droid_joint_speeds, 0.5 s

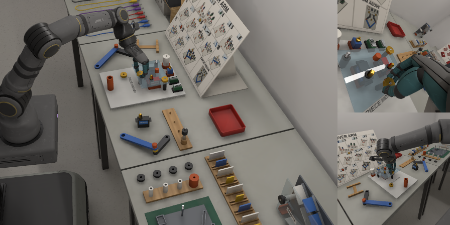R joints 16 26 54 93 -59 80 107, 499 108 63, 0 0 -100, 57 -82 0, 16, tips 12 21 105, 18 49 106, 3 50 105. Torso joints 345. Camera 353 -1159 1134, 14 69 -71, 99 -16 4

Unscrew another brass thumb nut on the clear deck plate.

[0.00, 0.00, 0.00, 0.00, 0.00, 0.00, 0.00, 0.56, 0.001, -0.009, 0.001, -0.001, 0.022, 0.000, 0.000, 0.021, 0.000, 0.000]
